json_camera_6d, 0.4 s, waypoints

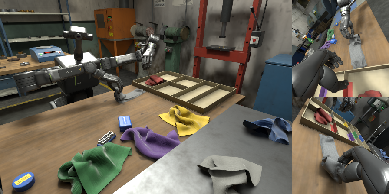R -182 -37 1074, 22 86 46, 94 -32 14, 1, tips 18 45 121, 23 62 126, 4 60 125, -13 55 122, -27 56 110. L 5 -207 1212, 3 97 24, 41 -23 88, 46, tips 14 -16 124, 21 -77 125, 4 -77 125, -12 -78 122, -28 -80 109. Base. Camera 1272, -2 -91 -42
{"right": {"position": [-0.182, -0.037, 1.074], "rotation": [-0.268, -0.397, 0.878, 0.938, -0.316, 0.144], "gripper": 0.001, "thumb": [0.018, 0.045, 0.121], "index": [0.023, 0.062, 0.126], "middle": [0.004, 0.060, 0.125], "ring": [-0.013, 0.055, 0.122], "little": [-0.027, 0.056, 0.110]}, "left": {"position": [0.005, -0.207, 1.212], "rotation": [-0.913, -0.072, 0.402, 0.408, -0.226, 0.885], "gripper": 0.046, "thumb": [0.014, -0.016, 0.124], "index": [0.021, -0.077, 0.125], "middle": [0.004, -0.077, 0.125], "ring": [-0.012, -0.078, 0.122], "little": [-0.028, -0.080, 0.109]}, "base": [0.000, 0.000, 0.000]}

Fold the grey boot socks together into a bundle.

{"right": {"position": [-0.159, -0.056, 1.079], "rotation": [-0.375, -0.380, 0.846, 0.920, -0.263, 0.290], "gripper": 0.000, "thumb": [0.018, 0.064, 0.112], "index": [0.021, 0.043, 0.119], "middle": [0.004, 0.052, 0.122], "ring": [-0.013, 0.054, 0.122], "little": [-0.027, 0.056, 0.109]}, "left": {"position": [0.005, -0.207, 1.212], "rotation": [-0.913, -0.072, 0.403, 0.408, -0.225, 0.885], "gripper": 0.046, "thumb": [0.015, -0.017, 0.124], "index": [0.021, -0.077, 0.125], "middle": [0.004, -0.077, 0.125], "ring": [-0.012, -0.077, 0.122], "little": [-0.028, -0.079, 0.109]}, "base": [0.000, 0.000, 0.000]}
